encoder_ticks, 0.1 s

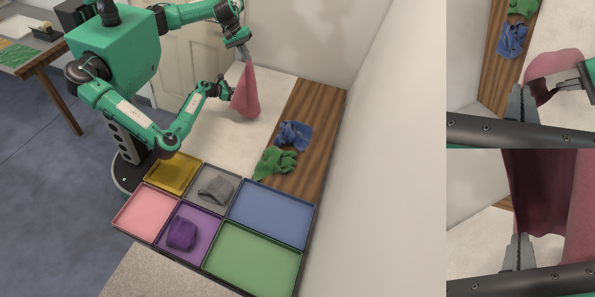R joints 62 5 -94 102 -11 -57 80, 541 238 135, 71 65 -26, 67 -74 0, 2. L joints 94 47 -71 121 73 -98 -16, 572 197 357, 53 0 -85, -84 -10 -53, 2. Torso joints 611. Base. Camera 907 -759 1013, -26 56 -79, 90 43 0
2757,2109,976,3211,1925,1401,2964,2,3121,2586,1244,3421,2878,934,1871,2,611,0,0,2048

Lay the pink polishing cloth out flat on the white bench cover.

2755,2113,976,3222,1923,1395,2962,0,3120,2581,1244,3419,2877,927,1897,4,611,0,0,2048
